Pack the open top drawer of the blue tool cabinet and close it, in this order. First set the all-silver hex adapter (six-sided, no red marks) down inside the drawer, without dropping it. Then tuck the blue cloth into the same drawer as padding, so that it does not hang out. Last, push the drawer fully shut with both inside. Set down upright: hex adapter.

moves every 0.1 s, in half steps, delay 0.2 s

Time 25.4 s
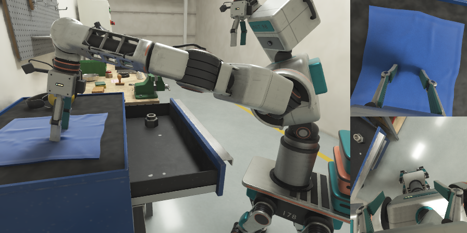C521 R575510505505600497552500586144e616478570 L418564390474596496481499598065e516520382

L499508498
hold
hold
hold
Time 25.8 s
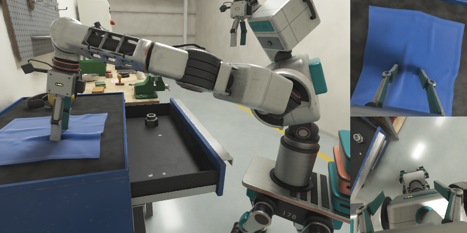C521 R575510505505600497552500586144e616478570 L418564390475597496481499598067e516519383

hold
L499508498500500500490
L499508498500500500490
L499508498500500500490
hold
L501508498500500500490
hold
L499510498500500500497
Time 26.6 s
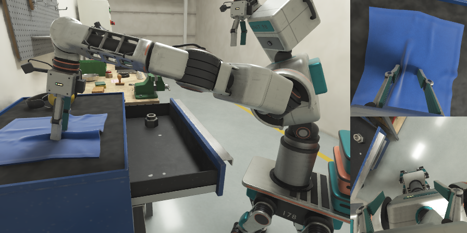C521 R575510505505600497552500586144e616478570 L418564390474597496482499598051e516519382

hold
hold
hold
L499508498499500498490
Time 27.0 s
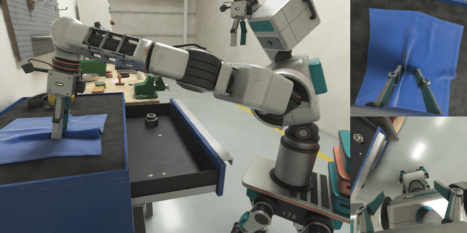C521 R575510505505600497552500586144e616478570 L418564390474596496482499598044e516519382

L498508499499500498490
L498508499500500500490
hold
hold
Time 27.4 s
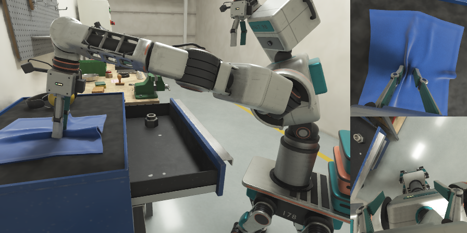C521 R575510505505600497552500586144e616478570 L418564390475597495482500598023e516519383

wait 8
L499510498
hold
L501508498
hold
hold
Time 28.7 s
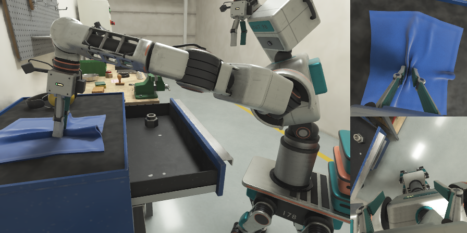C521 R575510505505600497552500586144e616478570 L418564390474596496482499598023e516519382

L499508498
hold
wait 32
L499508498499500498490
L499508498499500498490
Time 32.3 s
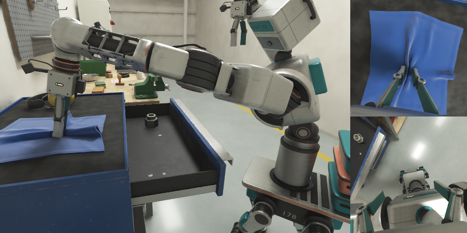C521 R575510505505600497552500586144e616478570 L418564390474596496482499598023e516519382

L498508499498500499490
L500508500500500500492
L501508498500498500493
L499508498500498500494
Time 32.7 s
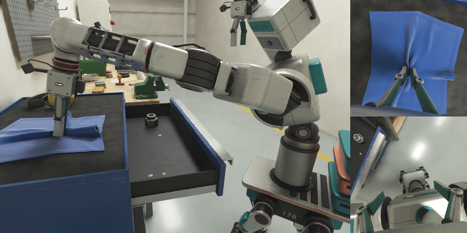C521 R575510505505600497552500586144e616478570 L418564390474597495482500598011e516519382

L499508498500500500494
L499508498500500500494
hold
hold
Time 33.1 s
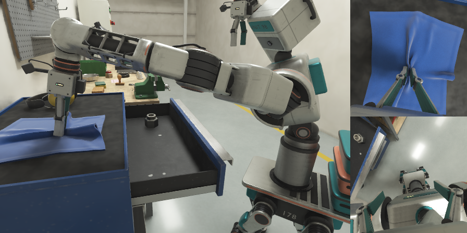C521 R575510505505600497552500586144e616478570 L418564390474596495482500598008e516519382

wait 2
L502492499500500500500
L506482500499500502500
L510462501498502506500
L516442503498502508500
L521430506498502508500
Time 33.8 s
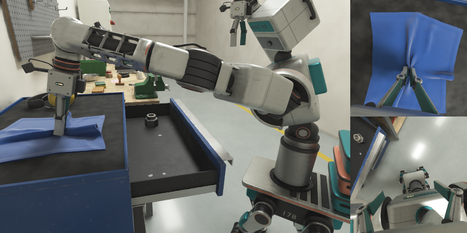C521 R574510504505600497552500586144e616478570 L418563390473596495482500598008e517518380

L523430507498502508500
L522432504498502508500
L524430505498504508500
L526428505498506508500
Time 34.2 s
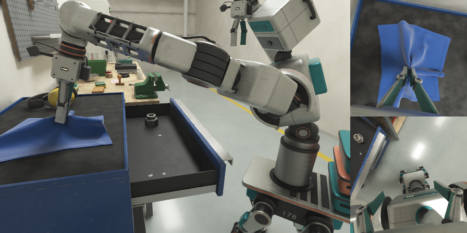C521 R575510504505600497552500586144e616478570 L421551391468595495483500599008e522513377

L527426508500510506500
L529428508500512506500e520478489
L527428508500514506500
L529428508498514506500
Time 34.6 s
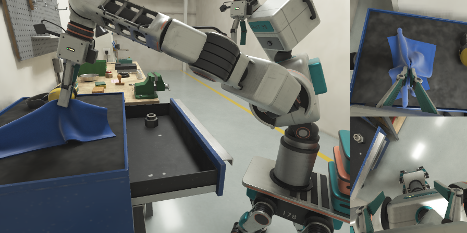C521 R575510504505600497552500586144e616478570 L426539392464593496487500599008e526509375

L527428508498516506500
L529428507498516506500
L529432507500516506500
L529434507501516504500
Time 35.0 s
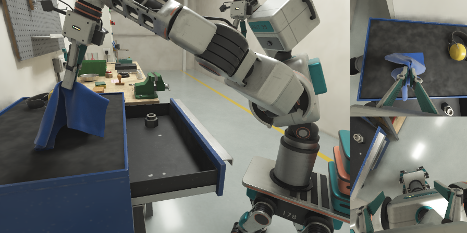C521 R575510504505600497552500586144e616478570 L431526393460591499496500600008e530505374

L529434508501516504500
L533440510499518502500
L538446511498520499500
L547456510499524498500
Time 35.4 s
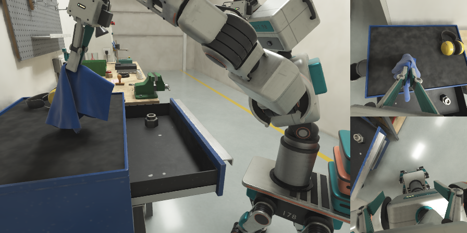C521 R574510504505600497552500586144e616478570 L436514394457590503506499600008e533500374

L553464509498526493500e519486493
L557468511498528493500
L559472511498530491500
L559472511498530491500
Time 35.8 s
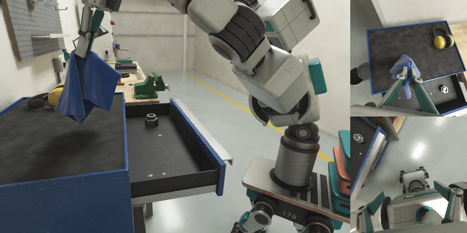C521 R574510504505600497552500586144e616478570 L444507396459591508519501598008e537497372

L559472511497530489500
L559472513497528491500
L559474513497528491500
L559484513497530491500
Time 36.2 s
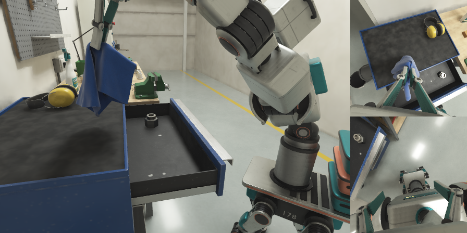C521 R574510504505600497552500586144e616478570 L454502398465593513536500593008e541493372

L557494511497530491500
L558504509495530490500
L558510507495528490500
L558514507495528490500
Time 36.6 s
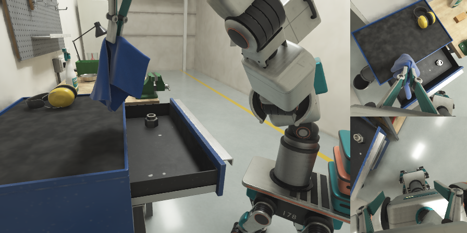C521 R574510504505600497552500586144e616478570 L464499399472595516551501586008e546491370

L558514509495528490500
L560516509493530490500
L559516511493530490500
L559514511492530491500
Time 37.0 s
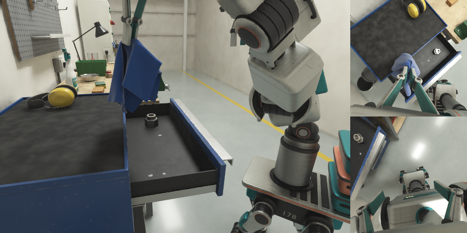C521 R574510504505600497552500586144e616478570 L474501401479596517565501576008e550491366

L555514510494528492500e532492491
L550512508494524492500
L542510506496520493500
L532506505497516495500
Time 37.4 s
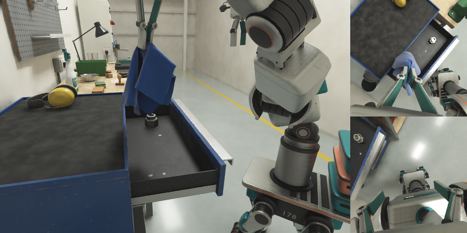C521 R574510504505600497552500586144e616478570 L484504402486598515577501564008e555490364

L522504502497512495500
L514504502499508498500
hold
hold
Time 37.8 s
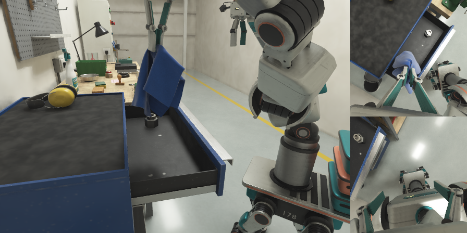C521 R575510504505600497552500586144e616478570 L490505403490599514582500557008e558490363

L500500500501502498500
hold
hold
hold
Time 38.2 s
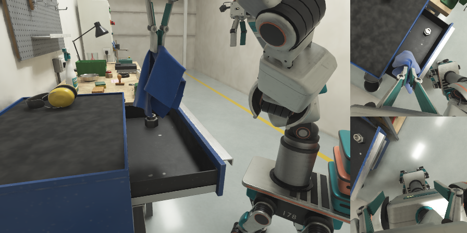C521 R574510504505600497552500586144e616478570 L490505403491599514582499557008e558490363

hold
hold
hold
hold
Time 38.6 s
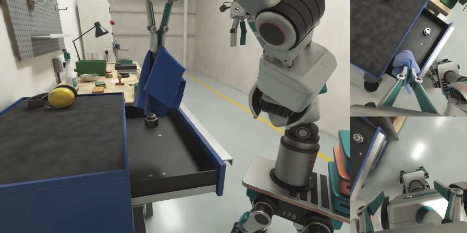C521 R574510504505600497552500586144e616478570 L490505403492599514583499556008e558489364

hold
hold
hold
hold
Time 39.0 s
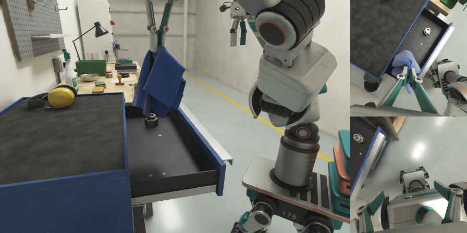C521 R574510504505600497552500586144e616478570 L490505403492599514583499556008e558489364

hold
hold
hold
hold
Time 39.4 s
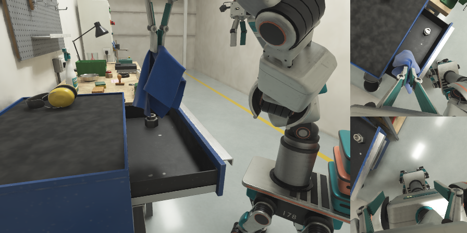C521 R574510504505600497552500586144e616478570 L490505403492599514583499556008e558489364

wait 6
L502508499498502501500
L506518495e508508488
L509532490498504499500
L512542487499504498500
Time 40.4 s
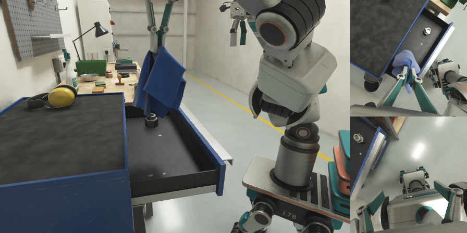C521 R574510505505600497552500586144e616478570 L490507403491599514583500556008e558490363

L513550485497506497500
L515550486495506496500
L512550487
L512548489496504499500
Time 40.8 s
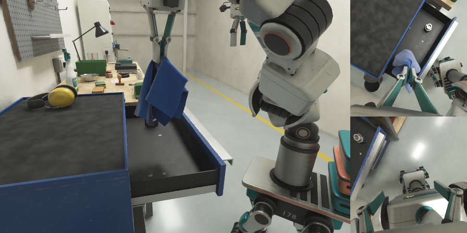C521 R574510504505600497552500586144e616478570 L492514400493599512584500554008e559495357

L507550492496504499500
L504550495497504497500
L502552499495504496500
L502552501
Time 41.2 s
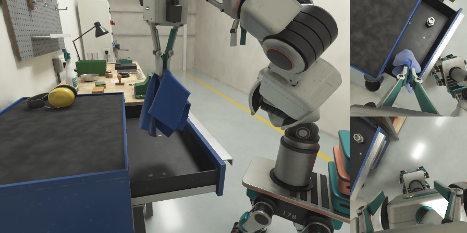C521 R574510504505600497552500586144e616478570 L494523399493599510585500552008e559501353

L500552500497504497500
L499552502497504497500
L499554504497504497500
L498552508497504497500
